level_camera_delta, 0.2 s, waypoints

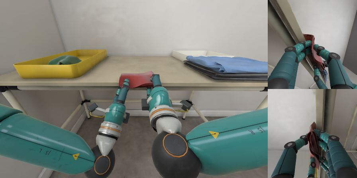R 68 146 318, 1 -9 100, 0 100 9, 1, tips 0 -10 147, 12 8 148, -12 7 148. L -31 154 318, 22 -47 85, 31 -80 -52, 1, tips 0 10 147, 12 -9 148, -12 -7 148. Base. Head 0 29. Camera 156, 0 48 88, 100 0 0

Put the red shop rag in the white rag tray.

R500499500501500500499t500516493i500487494m500489495 L501499500492498493499t500484493i500512495m500511495 B501500500 E500505
